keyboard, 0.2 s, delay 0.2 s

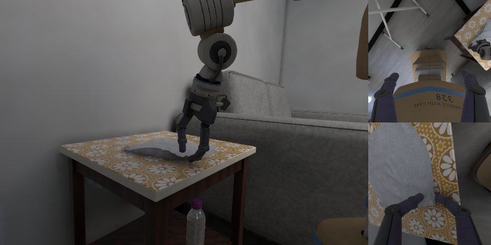R 13 124 464, -20 94 28, 54 34 -77, 23, tips 0 -21 146, 0 19 147. L 92 -268 116, 0 100 0, -9 0 100, 126, tips 0 75 146, 0 -74 147. Camera 650, 0 11 99, 100 -3 0

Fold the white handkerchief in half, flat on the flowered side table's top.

R> r8 w1 z2
